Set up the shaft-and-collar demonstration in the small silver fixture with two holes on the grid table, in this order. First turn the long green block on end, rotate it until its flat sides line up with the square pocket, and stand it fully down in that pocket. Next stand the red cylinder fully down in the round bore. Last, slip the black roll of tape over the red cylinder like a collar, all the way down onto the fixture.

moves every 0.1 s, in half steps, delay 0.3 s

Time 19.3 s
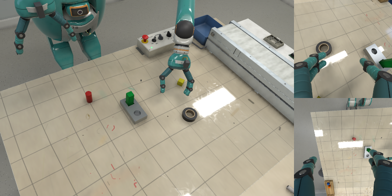C551 R435602380500600500583500556126t500425646i512574647m488574647e372577403 L541665396498580441401490491083t500551646i512450647m488450646e544609505

L532514480514470496500
L532518480514474496500
L530520480510480497500
L524516483506488497500
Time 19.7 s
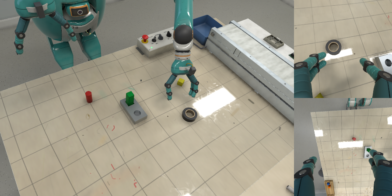C551 R435602380500600500583500556126t500425646i512574647m488574647e372577403 L548667393513586450406495467083t500551646i512450647m488450646e538608496

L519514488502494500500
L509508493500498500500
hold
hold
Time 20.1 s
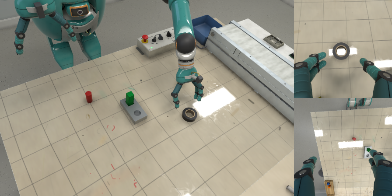C551 R435602380500600500583500556126t500425646i512574647m488574647e372577403 L554671389521589460412499453083t500551646i512450647m488450646e531611486

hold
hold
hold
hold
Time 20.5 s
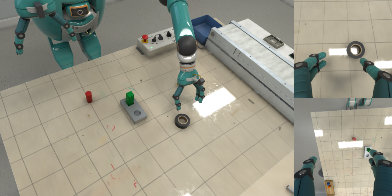C551 R435602380500600500583500556126t500425646i512574647m488574647e372577403 L555672388521589460412499452083t500551646i512450647m488450646e529612484

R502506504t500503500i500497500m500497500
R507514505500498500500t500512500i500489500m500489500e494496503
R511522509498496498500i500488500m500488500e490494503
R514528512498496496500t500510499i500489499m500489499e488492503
